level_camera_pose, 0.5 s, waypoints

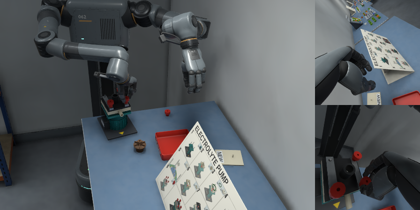R -119 886 1307, 0 100 1, 35 -1 94, 19, tips 17 28 123, 25 63 124, 6 64 124, -14 43 56. L 129 699 1105, 0 100 1, -34 -1 94, 24, tips 17 -26 124, 25 -67 124, 6 -67 124, -13 -41 66. Base. Camera 1066, 1 58 82, 100 -2 0
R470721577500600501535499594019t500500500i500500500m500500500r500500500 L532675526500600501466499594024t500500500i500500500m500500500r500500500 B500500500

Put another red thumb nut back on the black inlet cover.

R470721577500600501587500550004t501513496i499494498m500494497 Lr500500499
